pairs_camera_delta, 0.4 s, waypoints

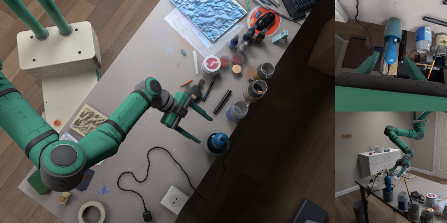R 133 68 1153, 73 51 46, 49 -85 17, 86. Camera 1353, 1 -20 -98

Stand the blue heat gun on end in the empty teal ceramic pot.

position x=-21 y=-19 z=-16 rotation rx=-0.1 ry=-0.1 rz=-0.3
